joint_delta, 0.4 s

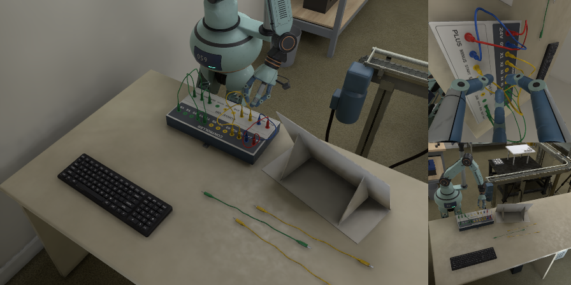R joints -67 37 123 105 -40 -11, 277 341 160, 54 -14 -83, 68 -51 53, 26, tips 0 -21 147, 18 11 147, -19 11 147. Torso joints 311. Base. Camera 1336 883 1147, -58 -39 -71, -56 83 0

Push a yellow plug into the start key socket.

R641440486435650632499t500501499i500500500m501500500 B500500500
